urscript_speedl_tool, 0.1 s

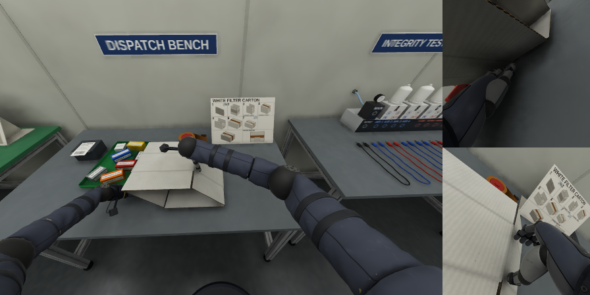R -106 511 480, 3 100 4, 9 -4 100, 68, tips 4 5 123, 21 88 126, 4 88 125, -12 89 122, -27 91 109. L -349 700 409, 28 95 16, -81 32 -48, 30, tips 55 -104 74, 27 -144 96, 3 -154 99, -17 -146 96, -39 -121 88. Base. Head 0 41. Camera 1412, 0 66 75, 100 0 0

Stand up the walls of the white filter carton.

speedl(in_tool([-0.042, -0.017, -0.009, 0.09, 0.01, -0.06]), a=5) # right
rq_move(75) # right
set_thumb([0.025, 0.010, -0.006]) # right
set_index([0.000, 0.000, 0.000]) # right
set_middle([0.000, 0.000, 0.000]) # right
set_ring([0.000, 0.000, 0.000]) # right
set_little([0.000, 0.000, 0.000]) # right
speedl(in_tool([0.002, 0.001, -0.013, 0.00, 0.00, 0.00]), a=5) # left
rq_move(173) # left
set_thumb([0.000, 0.000, 0.000]) # left
set_index([0.000, 0.000, 0.000]) # left
set_middle([-0.001, 0.022, 0.039]) # left
set_ring([0.000, 0.000, 0.000]) # left
set_little([0.000, 0.000, 0.000]) # left
set_base([0.000, 0.000, 0.00])
set_head([0.00, 0.00])
